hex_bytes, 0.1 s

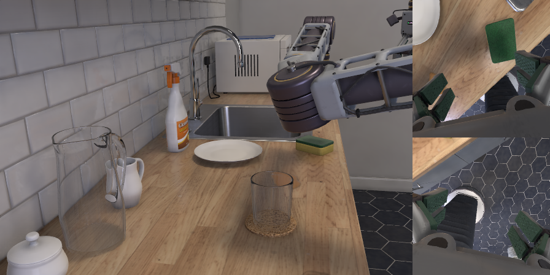R 554 159 1103, 0 100 0, 86 0 51, 112. L 281 281 1095, -4 100 0, 74 2 67, 112. Camera 399, -1 29 96, 100 4 0

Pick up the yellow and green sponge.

8008008008008008000028658CC88C7F77E584B000
